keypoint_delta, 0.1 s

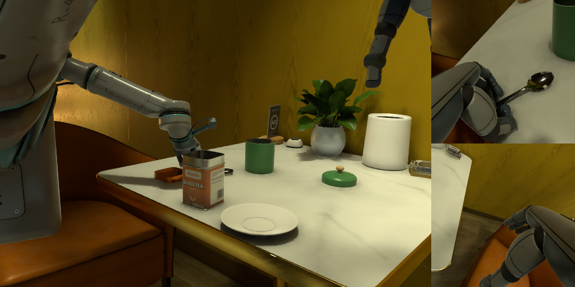R 233 10 445, 0 100 0, 95 0 30, 93, tips 15 -10 122, 21 103 119, 4 105 123, -13 105 119, -28 102 98. L -36 311 1025, 28 96 -1, 4 -2 -100, 6, tips 18 -30 104, 18 -65 105, 7 -36 87, -9 -32 78, -19 -32 70. Camera 1058, 0 21 98, 100 -2 0

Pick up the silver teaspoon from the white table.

R500500500t500500500 L500503500498500504499500495t500500501i500500500m500500500r500500499l500500500
